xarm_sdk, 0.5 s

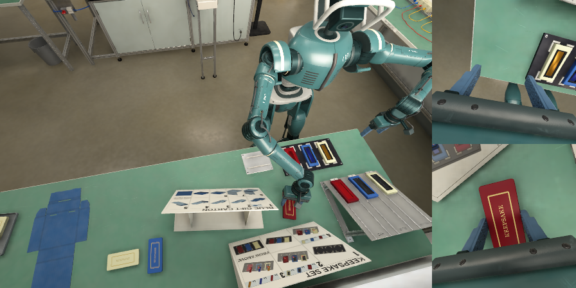R 584 -209 16, 29 -10 -95, -35 -94 -1, 60. L 354 265 166, 0 0 -100, 0 -100 0, 82. Base. Camera 690 -608 990, -46 10 -88, 21 98 1
right.set_servo_cartesian([584.0, -208.7, 16.4, -179.6, -18.0, -20.8])
right.set_gripper_position(464)
left.set_servo_cartesian([353.8, 264.9, 166.5, -179.9, -0.2, -0.2])
left.set_gripper_position(634)
base.move(0.0, 0.0, 0.0)

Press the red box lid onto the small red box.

right.set_servo_cartesian([559.4, -198.3, 75.0, -179.5, -18.1, -18.8])
right.set_gripper_position(375)
left.set_servo_cartesian([353.7, 264.7, 166.4, -179.9, -0.2, -0.2])
